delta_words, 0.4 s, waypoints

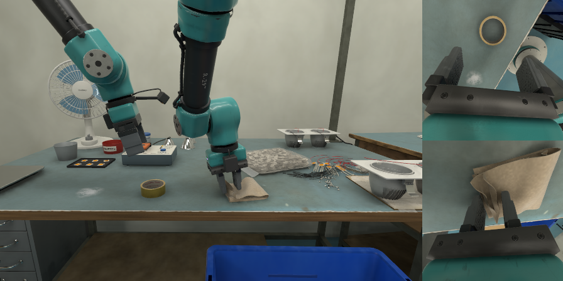R 51 250 539, 15 99 4, 96 -16 22, 30. L -188 140 539, 25 97 6, 22 0 -98, 90. Camera 277, 0 23 97, 100 -1 0

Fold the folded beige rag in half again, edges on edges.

R left 10 down 1 near 2 tipnear 1 tipleft 6 open 8 L right 0
